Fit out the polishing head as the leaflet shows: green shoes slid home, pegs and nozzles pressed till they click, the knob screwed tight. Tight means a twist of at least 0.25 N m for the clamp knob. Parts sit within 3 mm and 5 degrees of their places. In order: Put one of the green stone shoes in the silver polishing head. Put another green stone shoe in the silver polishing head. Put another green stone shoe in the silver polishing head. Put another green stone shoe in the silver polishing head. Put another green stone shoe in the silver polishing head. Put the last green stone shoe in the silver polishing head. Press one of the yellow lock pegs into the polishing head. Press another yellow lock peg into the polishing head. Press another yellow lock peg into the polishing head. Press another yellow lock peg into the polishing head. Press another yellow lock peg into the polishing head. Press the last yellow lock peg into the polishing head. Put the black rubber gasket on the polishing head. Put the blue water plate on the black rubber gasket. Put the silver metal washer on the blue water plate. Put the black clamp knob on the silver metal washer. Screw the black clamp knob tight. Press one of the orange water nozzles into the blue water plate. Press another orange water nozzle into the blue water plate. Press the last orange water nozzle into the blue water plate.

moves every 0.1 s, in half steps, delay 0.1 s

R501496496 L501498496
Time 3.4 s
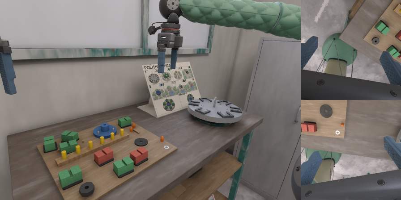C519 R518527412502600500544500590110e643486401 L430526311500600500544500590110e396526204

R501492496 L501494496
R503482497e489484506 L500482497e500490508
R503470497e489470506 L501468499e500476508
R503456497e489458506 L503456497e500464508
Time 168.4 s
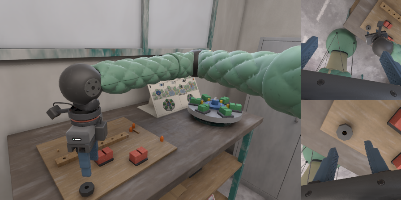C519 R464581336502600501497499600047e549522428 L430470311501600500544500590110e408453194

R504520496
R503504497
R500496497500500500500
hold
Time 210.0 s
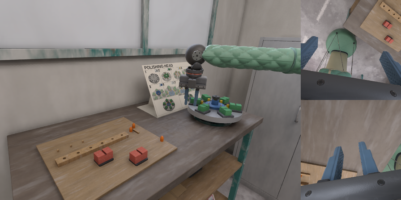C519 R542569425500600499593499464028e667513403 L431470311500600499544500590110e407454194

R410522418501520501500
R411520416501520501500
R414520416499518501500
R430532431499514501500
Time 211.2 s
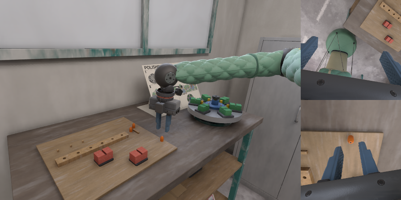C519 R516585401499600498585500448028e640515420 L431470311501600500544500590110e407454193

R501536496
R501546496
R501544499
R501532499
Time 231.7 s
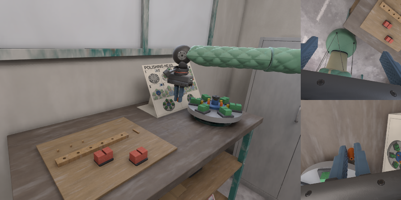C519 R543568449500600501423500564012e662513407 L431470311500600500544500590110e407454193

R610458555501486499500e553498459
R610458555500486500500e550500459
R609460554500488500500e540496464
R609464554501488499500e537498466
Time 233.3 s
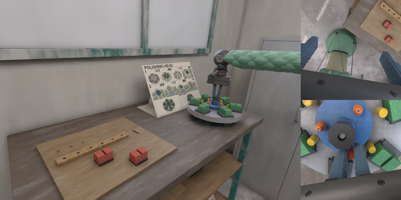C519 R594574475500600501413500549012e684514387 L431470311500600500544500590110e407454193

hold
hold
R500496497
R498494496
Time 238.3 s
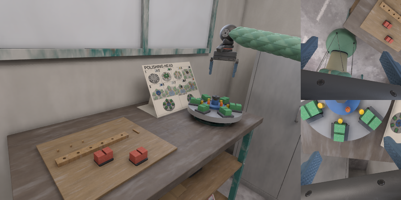C519 R601544487500600501413499549110e681512391 L431470311501600500544500590110e407454193

done
